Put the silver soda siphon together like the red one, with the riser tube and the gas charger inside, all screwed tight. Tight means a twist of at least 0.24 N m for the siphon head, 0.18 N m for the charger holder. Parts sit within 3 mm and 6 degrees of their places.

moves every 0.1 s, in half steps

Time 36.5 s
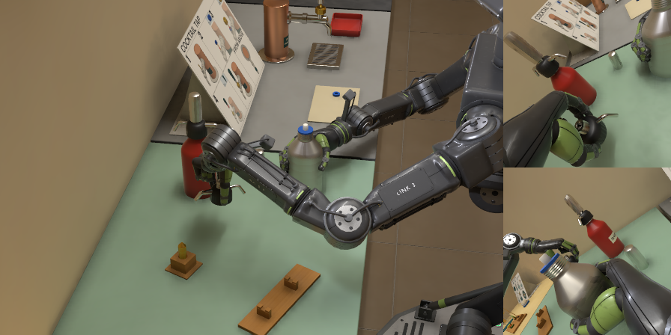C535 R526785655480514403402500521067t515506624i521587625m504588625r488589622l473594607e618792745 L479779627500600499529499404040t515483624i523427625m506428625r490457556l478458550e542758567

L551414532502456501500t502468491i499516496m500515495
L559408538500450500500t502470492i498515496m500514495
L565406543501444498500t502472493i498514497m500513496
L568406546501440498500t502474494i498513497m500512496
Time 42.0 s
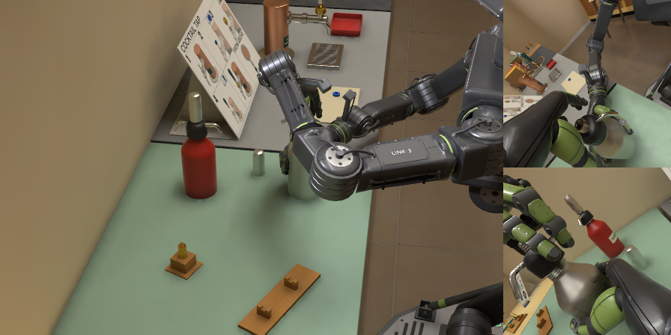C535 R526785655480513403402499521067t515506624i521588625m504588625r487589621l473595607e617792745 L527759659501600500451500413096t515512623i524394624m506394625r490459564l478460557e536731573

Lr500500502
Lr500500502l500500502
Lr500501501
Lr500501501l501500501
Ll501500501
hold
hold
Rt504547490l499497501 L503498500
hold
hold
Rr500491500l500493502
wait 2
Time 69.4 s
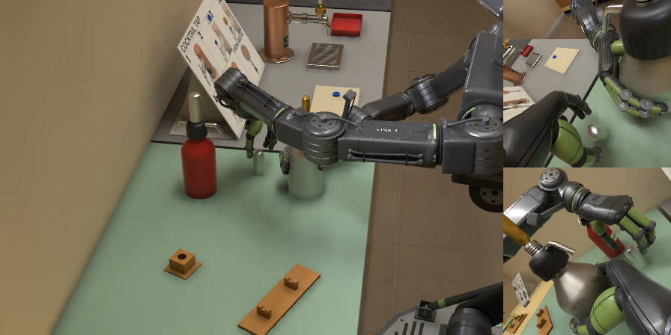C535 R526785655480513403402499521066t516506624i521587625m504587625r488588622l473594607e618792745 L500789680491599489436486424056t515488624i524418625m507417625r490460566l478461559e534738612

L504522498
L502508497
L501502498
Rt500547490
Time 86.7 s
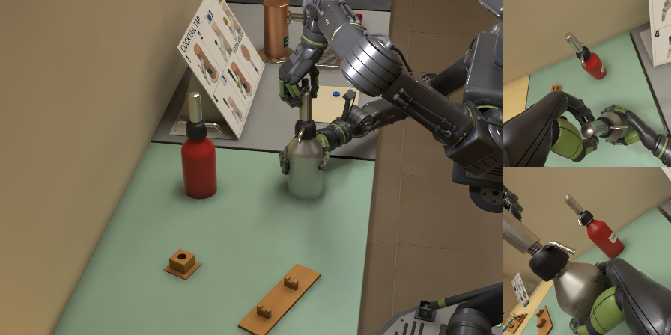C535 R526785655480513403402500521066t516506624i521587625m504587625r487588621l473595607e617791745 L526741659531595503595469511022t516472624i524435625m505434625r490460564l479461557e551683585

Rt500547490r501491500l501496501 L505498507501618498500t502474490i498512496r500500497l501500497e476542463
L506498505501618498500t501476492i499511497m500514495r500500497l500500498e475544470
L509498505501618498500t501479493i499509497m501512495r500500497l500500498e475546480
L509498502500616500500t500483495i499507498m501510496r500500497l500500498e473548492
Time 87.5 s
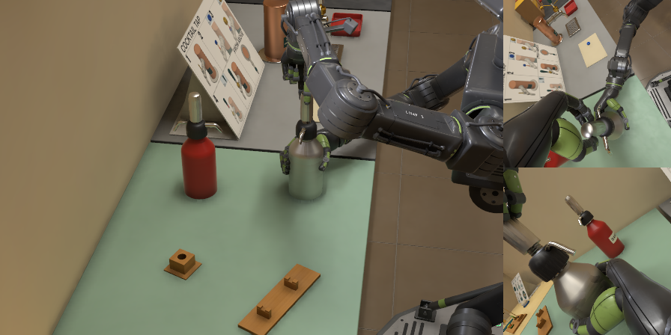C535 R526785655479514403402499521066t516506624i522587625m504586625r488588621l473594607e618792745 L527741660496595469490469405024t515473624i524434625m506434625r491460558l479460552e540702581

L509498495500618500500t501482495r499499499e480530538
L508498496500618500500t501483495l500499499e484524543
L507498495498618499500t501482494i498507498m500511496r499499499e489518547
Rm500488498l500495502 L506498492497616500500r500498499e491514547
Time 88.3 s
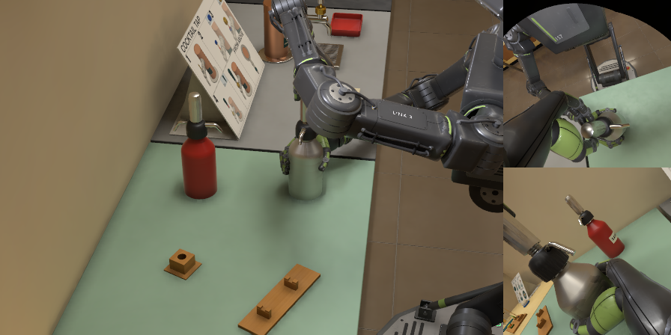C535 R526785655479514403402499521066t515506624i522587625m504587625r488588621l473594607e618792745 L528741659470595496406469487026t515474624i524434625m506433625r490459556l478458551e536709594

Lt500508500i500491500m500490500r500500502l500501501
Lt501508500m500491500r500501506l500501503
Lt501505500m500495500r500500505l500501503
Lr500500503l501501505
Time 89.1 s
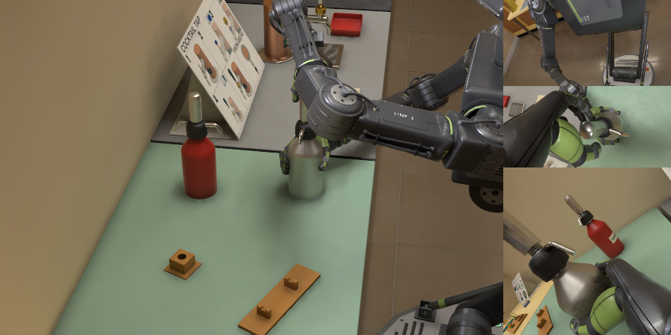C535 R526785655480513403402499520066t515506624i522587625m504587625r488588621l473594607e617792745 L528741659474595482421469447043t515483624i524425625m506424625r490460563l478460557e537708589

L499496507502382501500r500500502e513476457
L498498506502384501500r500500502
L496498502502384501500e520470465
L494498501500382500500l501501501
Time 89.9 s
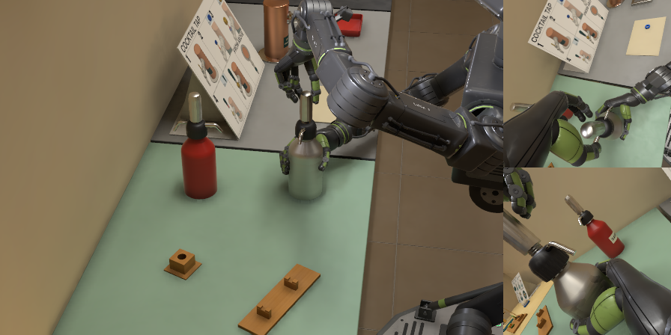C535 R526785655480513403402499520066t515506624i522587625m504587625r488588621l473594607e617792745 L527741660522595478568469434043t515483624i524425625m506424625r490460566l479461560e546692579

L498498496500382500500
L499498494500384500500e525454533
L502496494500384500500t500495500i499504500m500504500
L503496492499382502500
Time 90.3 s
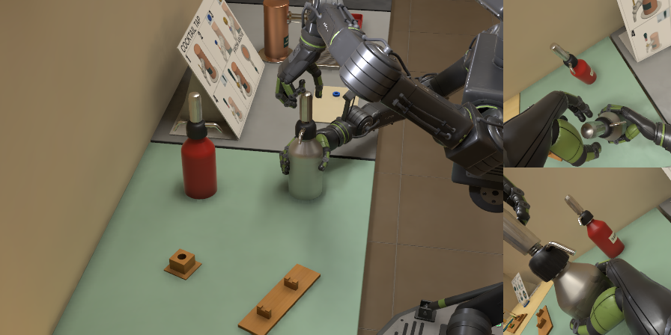C535 R526785655480513403402499521066t515506624i522587625m504587625r488588621l473594607e617791745 L527741659531595504594468511042t515482624i524426625m506424625r490460566l479461560e551683585

L503498492499382502500t500489500i500510500m500511500e522470550
Rt502547490i499478499l499496502 L505498494500384500500t500492499i500503500m500503500r500500499l500500499e522472550
L507498495500406500500t500499500m500502500r500499500l500499500
L502498497500452500500t500497499i499501500m500502500r500499500
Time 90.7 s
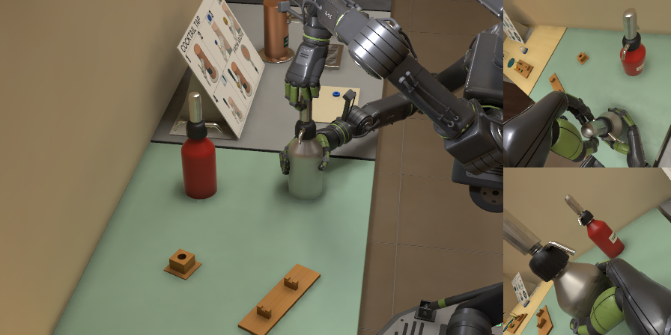C535 R526785655480513403402499520066t515506624i521587625m504587625r488588621l472594607e617791745 L527741659520595524561469573027t515474624i524432625m506431625r490460566l479461559e556677594

L500498500500500500500t502479494i499511498m500511497r500500498l500500498
Rl500498501 L500498500500538500500t504462484i498520494m499519492r500500497l500500497
L500498503500568500500t506458479i497522492m499520490
L499500504500596500500t505460480i497520492r500500497l501499497e486518463
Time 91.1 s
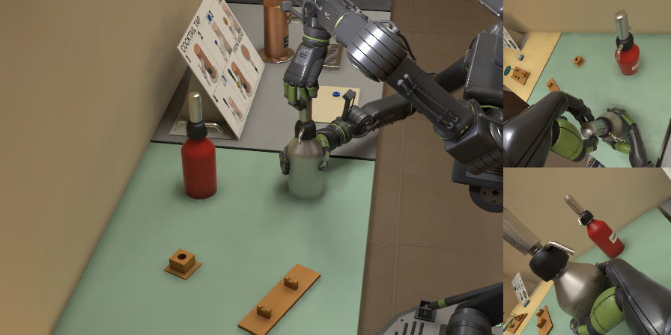C535 R526784655480514403402500520066t516506624i521587625m504587625r488588621l472594607e617791745 L527741659523595520571469563022t515471623i524435625m505434625r490459563l479461557e554679592

L499500507500614500500i497521492m500521490r500500497
L502500507501618498500t503464483i498519493m500520491l501499498
L504500508501618498500t503468487i498517495m500517493r500500497l500500498e475540457
L505500507501618498500t502472489i498514496m501515494l500500498e477540464
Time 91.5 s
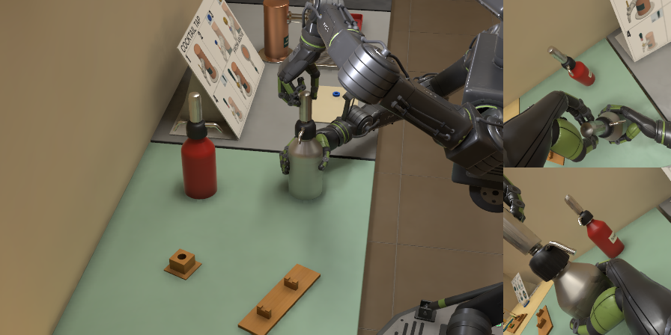C535 R526784655480513403402500521066t516506624i521587625m504587625r488588621l472594607e617791745 L527741660530595495594469486021t516471624i524435625m504434625r490459560l479460554e550686583

L509500505501618498500t501476491i498512496m501513495r500499497l500500498e475546470
L510500503501616498500t500479493i498511497m501511496l500499498e472550481
L510500503500618497500t500482494i498509497m500510496r500499498e473548492
L510500500498618499500t500483495r499499498e473546505
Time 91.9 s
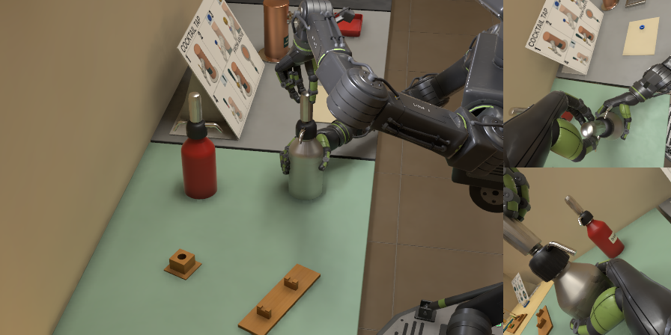C535 R526785655479513403402499521066t515506624i521587625m504587625r488588621l472594607e618792745 L527741660515595473547469418022t515472624i524435625m505434625r490459557l479459552e544695578

L510500500500618500500t501483495i498508498m501509497l500499499e475544513
L510498497500618500500t501482495i498509498m501510497r500499499e476540524
L510498497498618499500t502478493i498510497m501511496e478534534
L508500496498618499500t502477492r500499500e482528539
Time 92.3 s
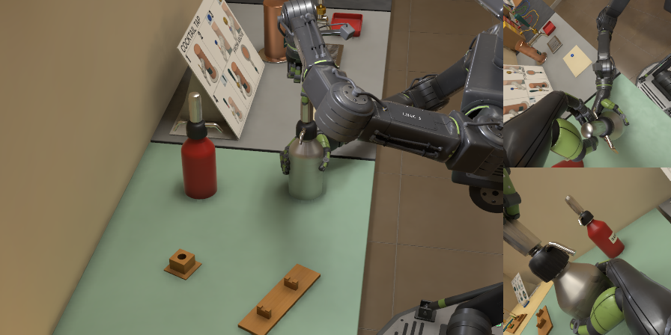C535 R526785655479514403402499521066t515506624i521587625m504587625r488588621l472594607e618792745 L528741660488595472465469411023t515472624i524435625m506434625r490458556l478458551e539704583

L508500493498618499500e484524546
L506500492497618500500t502478493e489520547
L505500491499608502500e491514544
L503500492499588502500e495508532
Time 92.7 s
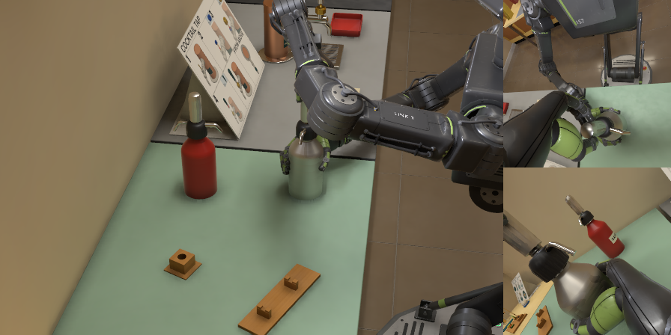C535 R526785655479513403402499521066t515506624i521587625m504587625r488588621l472595607e618792745 L528741659471595491410469469023t515472624i524435625m506434625r490457556l478458551e536709591

L501500493497560500500t501488497i499505499m500506498e501496521
L501500496497528500500t500499500i500501500m500501500
L501500498499508502500t500502500i500498500m500498500
L501500498t500504500i500496500m500495500
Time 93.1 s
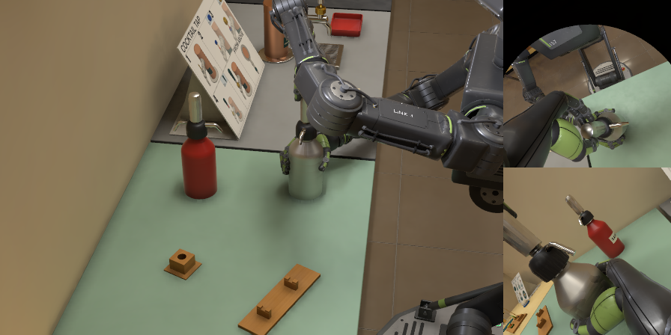C535 R526785655479514403402499521066t515506624i521587625m504587625r488588621l472595607e618792745 L528741659470595499405470496025t514474624i524435625m506434625r490457556l478458551e536708594

Lt501509500i500490500m500490500r500501502l500501501
Lt501509499m500490500l500502503
Lt501505500m500495500r500502506l501502506
Lt500501500r500501504l500501503
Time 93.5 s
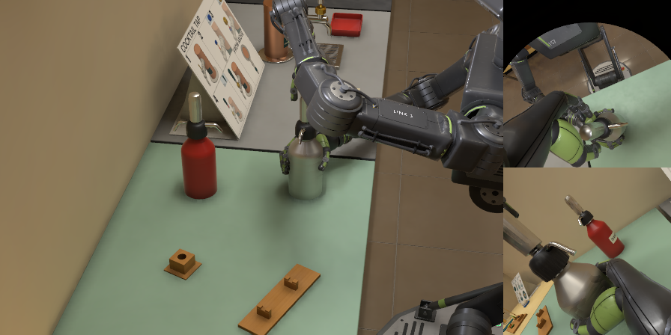C535 R526785655479513403402499521066t515506624i521587625m504587625r488588621l472595607e617792745 L528742659469595499405469496044t515483624i524425625m506423625r490459559l478460554e536708594

L502496501500480500500l500500502
L503496502500436500500r500500502l500500502
L503496505500404500500e506486467
L502496507500394500500r500500502
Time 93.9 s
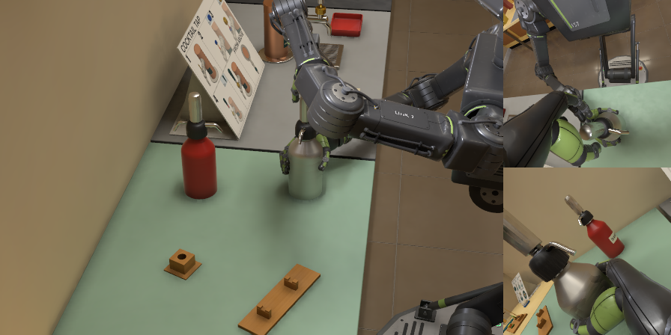C535 R526785655480513403402499521066t515506624i521587625m504587625r488588621l472595607e617792745 L528741659472595486415469457043t515482624i524425625m506424625r490459563l478460557e537707590

L501496506500394500500r500500502l500500502e512478461
L499498504502392501500r500500502
L498498503502392501500r500500502
L496498502500392500500l501501501e519470469
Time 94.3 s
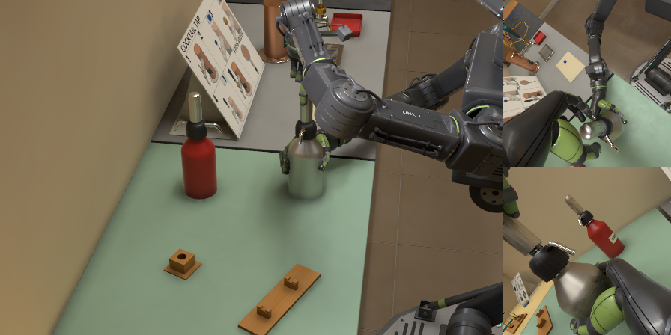C535 R526785655480513403402499521066t515506624i521587625m504587625r488588621l472595607e618792745 L528741659491595470473469409043t515482624i524425625m506424625r490459565l478460559e540702582

L493498502500392500500
L494496501502392501500e525460484
L496498499502394501500
L497498498500394500500e527456501
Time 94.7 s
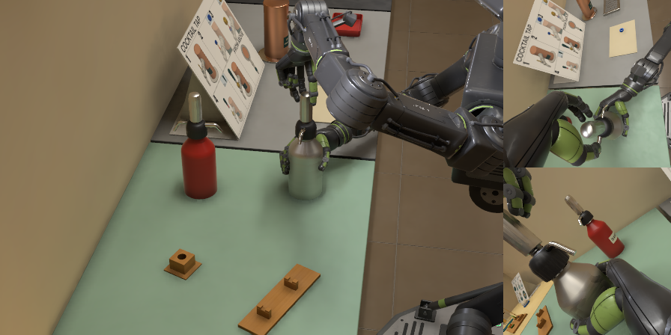C535 R526785655480513403402499521066t515506624i521587625m504587625r488588621l472595607e618792745 L527741660515595473548469418043t515482624i524425625m506424625r490459566l479461560e545694578

L498498499500392500500
L500496497500392500500e528454522
L498496496500392500500
L499498494499392502500
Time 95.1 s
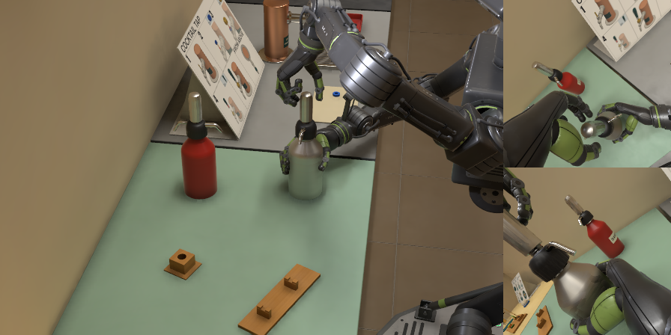C535 R526785655480513403402499521066t515506624i521587625m504587625r488588621l472595607e617792745 L527741660531595493593469479043t515482624i524425625m506424625r490459566l479461560e551684582

L499498494499392502500t500495500i500504500m500504500e525462543
L502498494500392500500
L504498495500392500500t500489500i500511500m500511500e521472547
Rt503547490r500492500l501496501 L505500494500392500500t501490498i499504499m500504499l500500499
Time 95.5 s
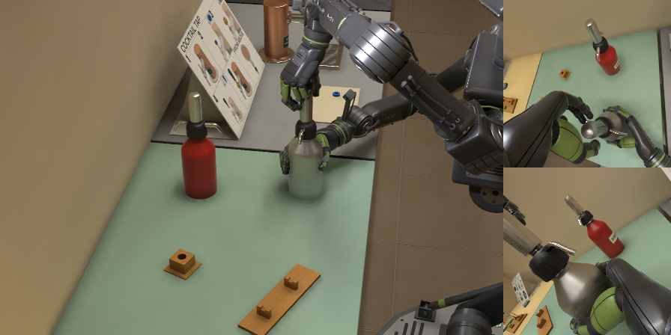C535 R526785655480513403402499521066t515506624i521587625m504587625r488588621l472595607e617792745 L527741659526595518578469554032t515477624i524430625m506429625r490459566l479461560e556677591

L504498495499414502500t500498500i500502500m500502500l501500500
L502498497499456502500t501495499i499503500m500502500
Rl501495502 L501498498500502500500t502477493i498512498m500511497r500500498l500500498
L501498498501538498500t504468488i498517495m500516494r500500497l500500497e497504485
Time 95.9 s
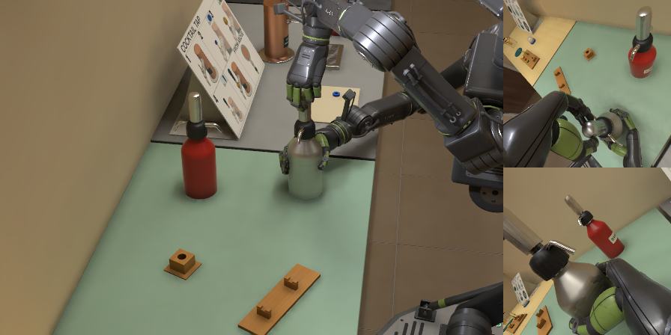C535 R526785655480513403402499520066t517506624i521587625m504586625r487588622l473594608e617791745 L527741659517595525554469578024t515473624i523433625m506434625r490459565l479461559e558675596

L502500501501570498500t503474491i498513496m500511496
L499500507500598500500t503473489i498515495m500512495r500500497l501499497
L499498507500612500500t503475491i498513496m500511496r500500497e477526454
L502498507501616498500t503474490i498514496m500511495l501499498
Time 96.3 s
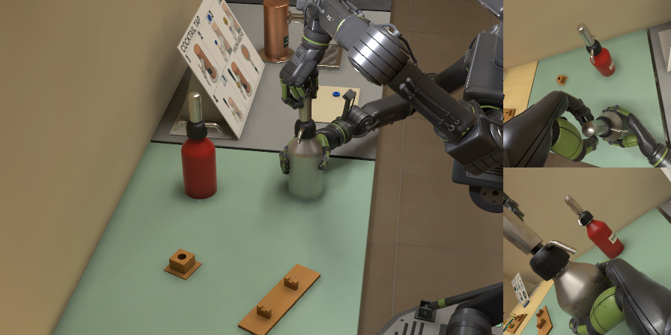C535 R526784656480513403402499521066t517506624i521587625m504586625r487588622l473593608e617791745 L527741659530595508591469528022t515471624i523434625m506435625r490459561l479460555e554679588

L505500507501618498500t502479493i499511496m500509496r500500497l500500498e475538455
L507500508501618498500t502480493l500500498e472544461
Rt500547490l500497501 L509500507501618498500t502479493r500499497l500500498e471548469
L509500505501618498500t502477492i498513497m499511496l500499498e469550478
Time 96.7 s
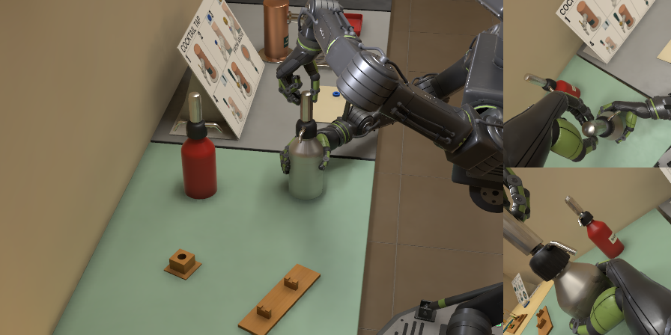C535 R526784656479513403402499521066t516506624i521587625m504586625r487588622l473594608e618792745 L527742660525595482578469446022t515471624i524433625m506434624r490459558l479460553e549688580

L510500503501618498500t503475490i498514496m499512495e470550489
L512500501501618498500t503474490r499499499e472548501
L511498499500618500500r499499499l500499499e472546513
L512498497498618499500t504475491e473542525
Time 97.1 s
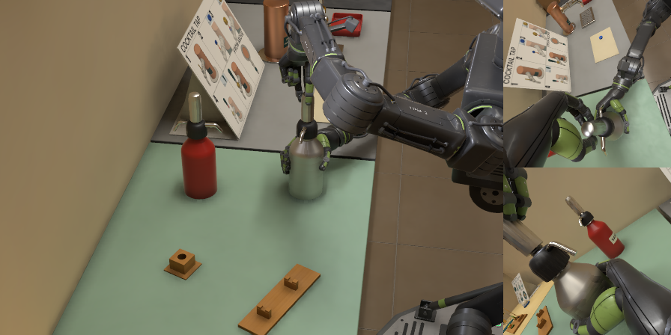C535 R527784655479513403402498521066t515506624i521587625m504586625r487588622l472594607e618792745 L528742660502595470507470405022t514471623i524433625m505434624r490458557l479459551e542699579

L511498496498618499500t504478492i498513496m501511496r500499499e477536533
L509498495498618499500t504477492e479530542
L509498495497618500500e484524546
L509498492499618502500e487518546
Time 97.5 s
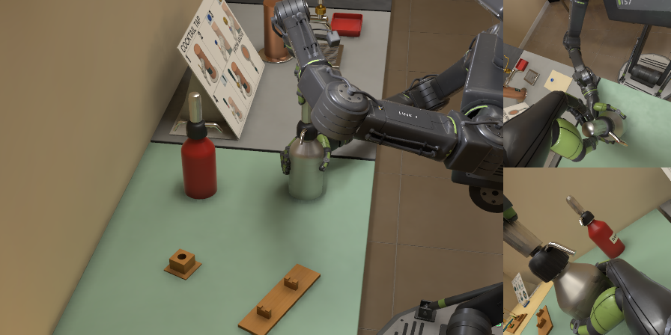C535 R527784655479514403402498521066t515506624i521587625m504586625r487588622l473594607e618792745 L528742660480595477438470428022t515471624i523433625m506435624r490457556l478458551e538706587

L507498491499608502500t501477492m500509496e491514541
L505498491497588500500t498478492m500507497e494510536
L503498492496562502500t497487496i500507498m500503498e497504526
L502498494496532502500t497499500i501501500m500499501
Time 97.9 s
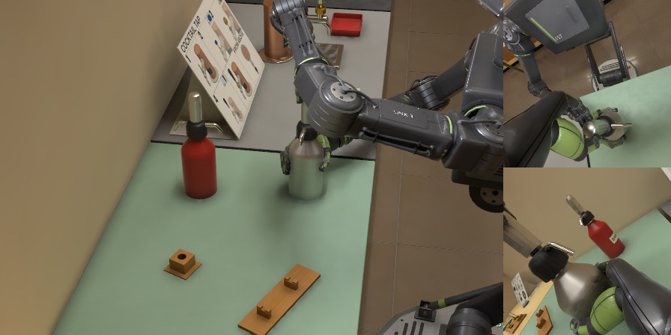C535 R526785655479514403402498521066t515506624i521587625m504586625r487588622l473594607e618792744 L528742659470595499405470491022t522472624i522433625m506438623r490457556l478458551e536708593

Lt497502500i501498500m500496501
Lt497503500i500496500m501495501
Lt497509499i500490500m501490500r500501502l500501501
Lt496509499i500494500m501489500r500500504l500502504
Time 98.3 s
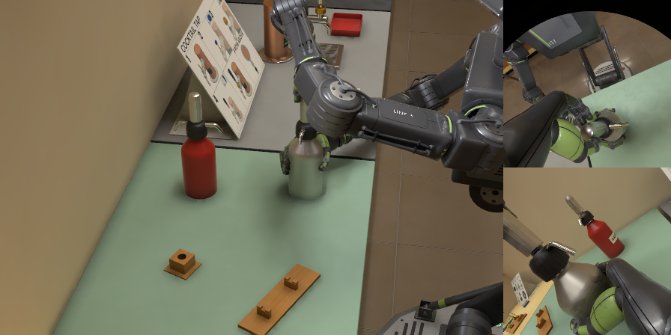C535 R526785655479514403402499521066t515506624i521587625m504586625r487588622l473594607e618792745 L528742659469595499405469496032t519477624i523428625m506431624r490458556l478458551e536708594

Lt496507500i501496500m500493500r500501503l500501503
Lt497502501m500497501r500502506l501501505
L503498500499484502500t499499501
L503496502498452506500r500500504l500500503
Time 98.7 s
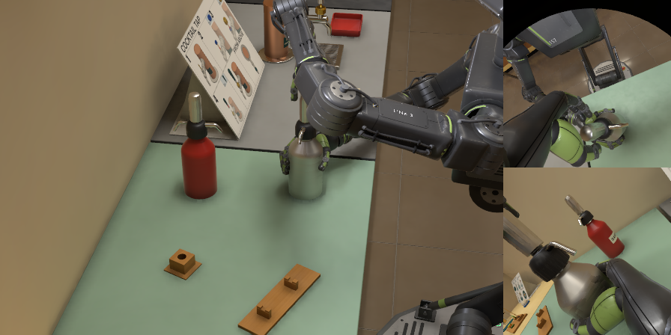C535 R526784655480513403402499521066t515506624i521587625m504586625r487588622l472594607e618791745 L528742659469595497405469491044t515483624i524424625m506424625r490460563l479460556e536708594

L503496505497428510500t500494500i500504500m500505500r500500503l500501503
L503498505497420510500t500494500e510478477
L501498506495420509500t500488500i500511501m500512500
L501498506494420508500t500496499i500501500m500502499
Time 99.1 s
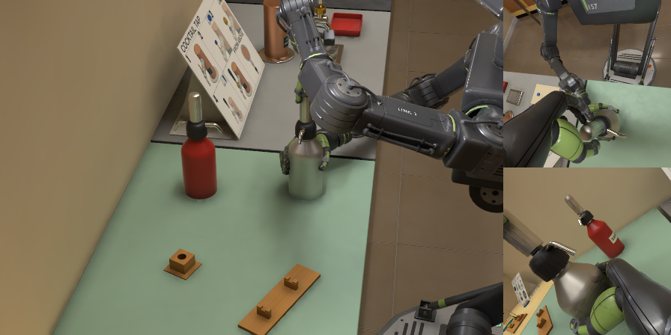C535 R526784655480514403402499521066t515506624i521587625m504586625r487588622l472594607e617792745 L528742659470592476428461443031t515476625i524429625m506430625r490460566l478461559e538704590

L501498506495436506500t501482495i499508498m500508497r500500499l501499499
L500498503498468503500t504467487i498514495m499515493r500500497l501499497e507486498
L503498500t506457479i497521493m499523491
L503498500i498517494m498524490r500500497l501500497
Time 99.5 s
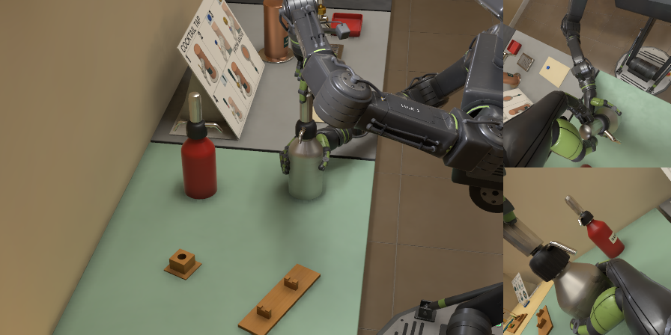C535 R526784655480513403402499520066t515506624i521587625m504586625r487588622l472594607e617792745 L528742660477591465448458425024t514472624i523436624m507430625r490460564l479460557e540701589

Lt507458479i498517494m498525489r500500497l500500498
Lm499526489l500500498
L502500497498514503500t509459480r500500497l500500498
L504500495498544503500t510460480i498513495m500525489l500499498
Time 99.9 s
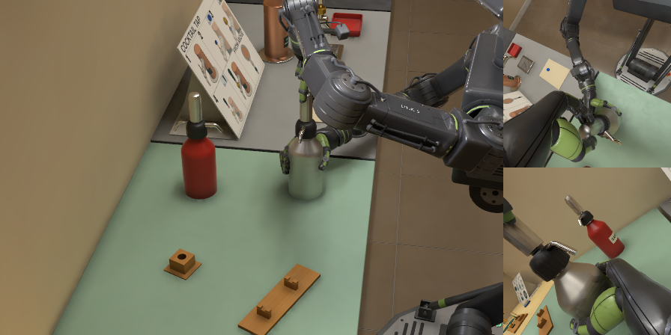C535 R526784655480513403402499520066t515506624i521587625m504586625r487588622l472594607e617791745 L528741660475591468444459427022t513471624i524438624m507430625r490460560l479460554e539702589

L505500494498566503500t508462482m498524490r500499497l500499498
L505500494498572503500t505464483i498511496m498521491l500499498e495508516
L504500495498570503500t503467486i498510497m501521492e497504513
L504500495498564503500t498469487m501519492r500499499l500499499
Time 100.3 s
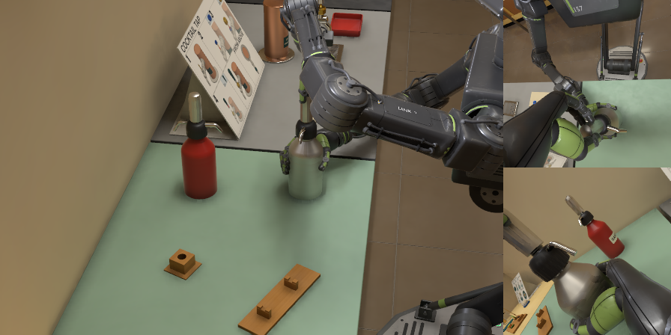C535 R526784655479513403402499521066t515506624i521587625m504586625r487588622l472594607e618792745 L528742659462591485416459464019t522470623i524438624m504433625r490459557l478459552e538704591

L504500495496548502500t495471487l500499499
L502500497496524502500t491473489i498510497m502516493r499499499
Lt488475490r499499499
Lt487475490
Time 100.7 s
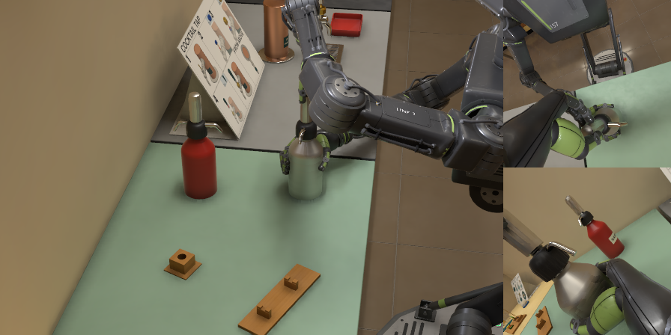C535 R526785655479514403402499521066t515506624i521587625m504586625r487588622l473594607e618792744 L528742659459591493411459483018t526469623i523437624m504434625r490458556l478458551e537705592

Lt486475490i499509497r500499499
Lt494486496i499505499m501508497
Lt499498500i500501500m500501500r500501500
Lt500502500i500498500m500498500r500501500
Lt500503500i500496500m500495500
Lt498510500i500489501m500489500r500501502l500501501
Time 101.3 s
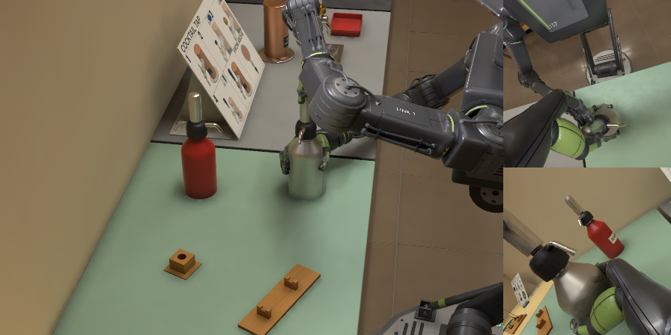C535 R526785655479514403402499521066t515506624i521587625m504586625r487588622l473594607e618792745 L528742659459591492411458483023t526472624i523436624m504432625r490458556l478458551e537705592

Lt493515500i500488501m501488500r500501506l500502504
Lt491512501i500490501m502493501l500501503
Lt492506500l501501505
Lm502500500r500500502
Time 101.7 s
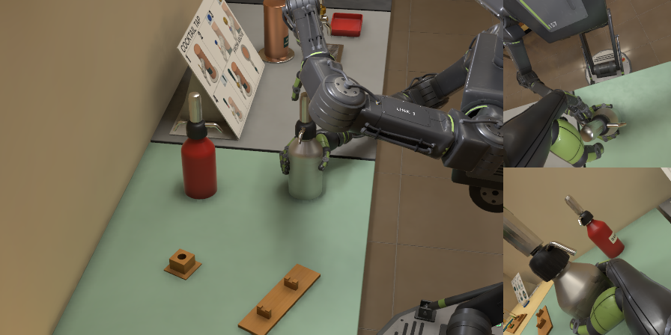C535 R526785655479514403402499521066t515506624i521587625m504586625r487588622l473594607e617791745 L528742659458591492411458484048t518485624i523423625m505421626r490459562l478460555e538705592

Lt498499500i500499500r500500502l500500503
Rt500527498i500488500m500493499r500496500l500498501 L501486498r500500502l500500502
R502498501t500503500i500499500m500499500r500499500l500499500 L501462498t499500500r500500502l500500502
Rt500498500i500502500m500502500r500502500l500502499 L509442492t499500500r500500502
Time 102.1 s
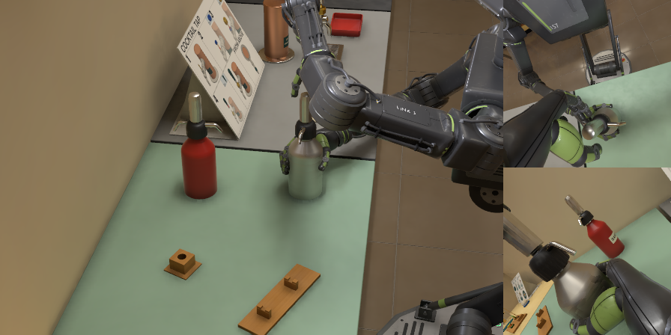C535 R526785655480514403402499521067t516505624i521588625m504587625r487589622l473594607e617791745 L528738659458591492411458484048t516485624i523422625m506422625r490459564l478460558e538704593

R503496502t500496500i500503500m500504500r500504500l500503499 L522432479r500500502e521458483
R506494512t499492500i500508500m500509500r500508500l500504498 L536438457l501501501e528448461
R509492530t500481498i500518498m500520500r500514500l500509496 L552452437e525466439
R513490551t500482497m500516500r500511500l499509495 L557470433e518486435
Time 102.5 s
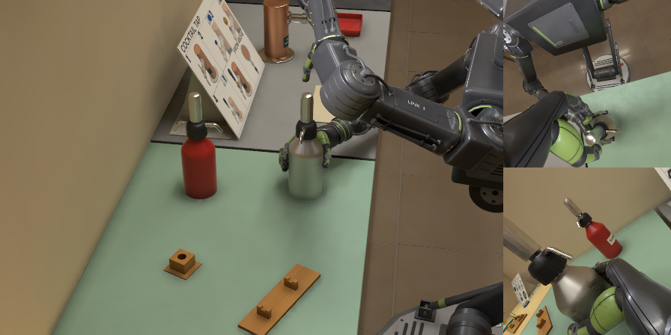C535 R527784659479513403402500521088t515494624i521598625m504597626r487597622l473599605e619790748 L536726650458590493411457484048t515485624i523422625m506422625r490460566l479461560e543695585

R517490572t500491498i500508498m500509499r500508500l499506497 L549482444e514496447
R519486583t500501500i500501500r500505500l499502499 L533490465e509498466
R521486587i500499501 L515494487
R518484580t500502501 L504498498
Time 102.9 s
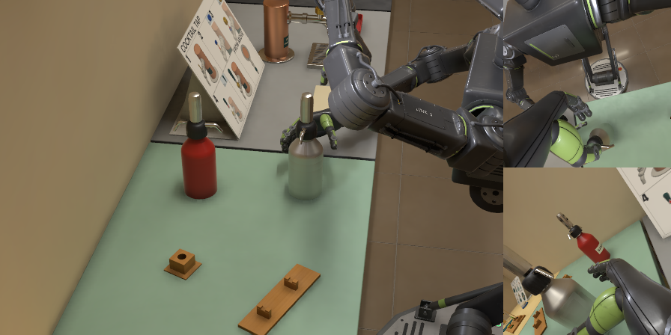C535 R531781676479514403402500521096t515487622i521607624m504606625r487607622l472604602e624774764 L543723642458590493411457484048t515485624i523422625m506422625r490460566l479461560e545694577

R515488565
R511492541t500501501
R506494518
hold
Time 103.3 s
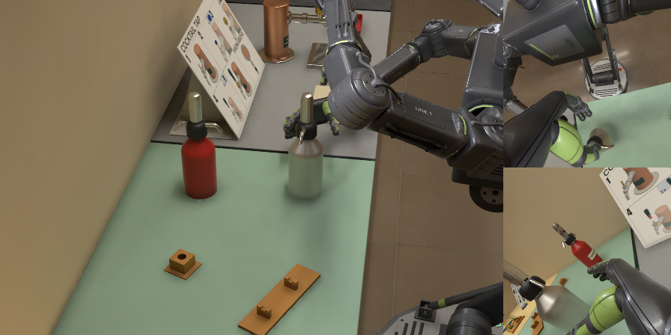C535 R533780686479513403402500521096t515487623i521606624m504606625r487607622l472604602e627761771 L543723642458591492411458484048t515485624i523422625m506422625r490460566l479461560e545694577

hold
hold
hold
hold
R501498496
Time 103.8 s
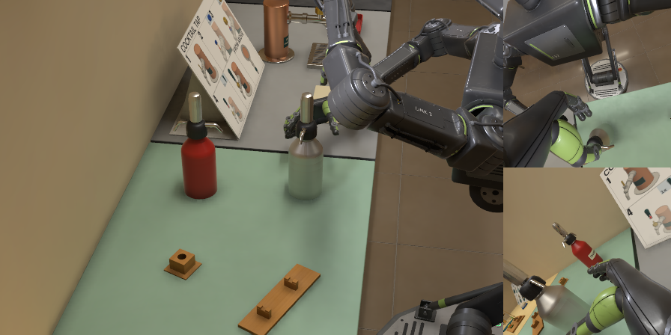C535 R533780686480513403402500521096t515488623i521606624m504606625r487607622l472604602e627761771 L543723642458591492411458484048t515485624i523422625m506422625r490460566l479461560e545694577

hold
hold
hold
hold
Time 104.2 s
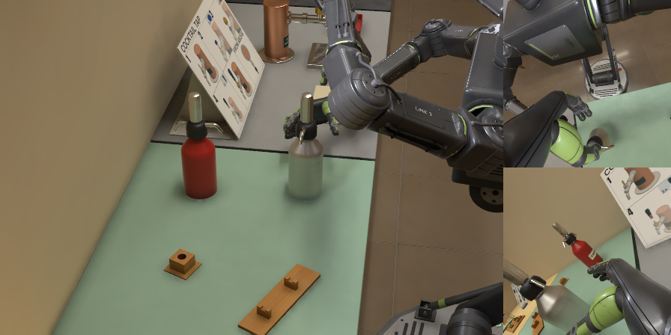C535 R533780686480513403402500521096t515488623i521606624m504606625r487607622l472604602e627761771 L543723642458591492411458484048t515485624i523422625m506422625r490460566l479461560e545694577

hold
hold
hold
hold
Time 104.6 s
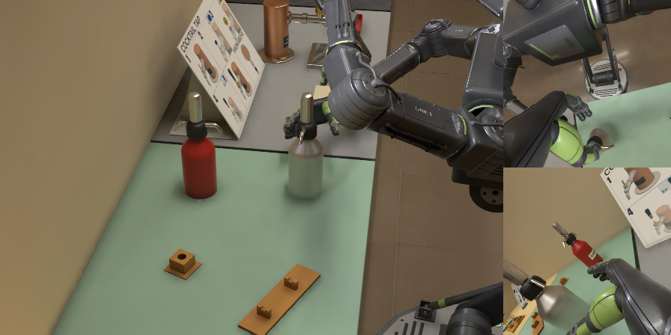C535 R533780686480513403402500521096t515488623i521606624m504606625r487607622l472604602e627762771 L543723642458591492411458484048t515485624i523422625m506422625r490460566l479461560e545694577

done
